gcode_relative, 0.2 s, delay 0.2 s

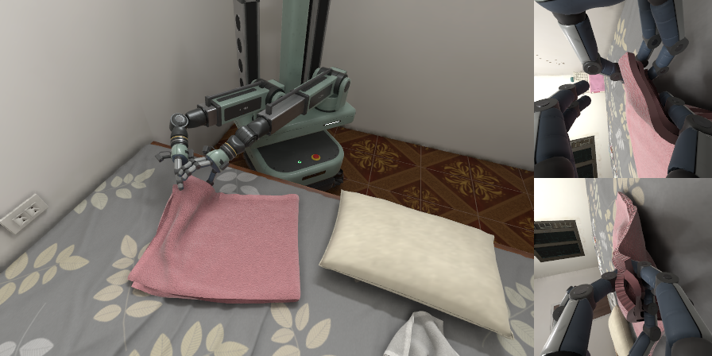R 418 -638 111, 90 -21 -37, -36 9 -93, 8, tips 0 -5 146, 12 10 149, -12 29 146. L 432 -603 124, 33 -90 -29, -10 27 -96, 94, tips 0 58 145, 12 -53 147, -12 -53 147. Camera 1068 -612 775, -63 28 -73, 39 92 1

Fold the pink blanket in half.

T1 G91 G1 X-1.2 Y-4.0 Z1.3 A0.0 B0.0 C0.0 S0.0
T2 G91 G1 X-5.8 Y10.0 Z0.6 A0.7 B0.2 C0.5 S90.9
